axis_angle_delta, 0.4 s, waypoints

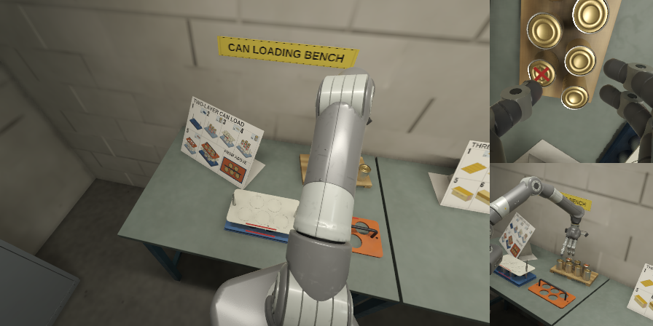R 584 -445 192, 0 0 -100, -98 22 0, 63, tips 0 -44 176, 30 42 178, 0 42 178, -30 121 160. Base. Camera 14 135 927, 62 -18 -76, -28 -96 0

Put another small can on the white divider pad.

position: 0.1 8.0 -5.1; rotation: 0.00 -0.01 1.00 24.2; gripper: 6.4; thumb: 0.0 0.0 0.0; index: 0.0 0.0 0.0; middle: 0.0 0.0 0.0; ring: 0.0 0.4 -0.4
base: 0.0 0.0 0.0
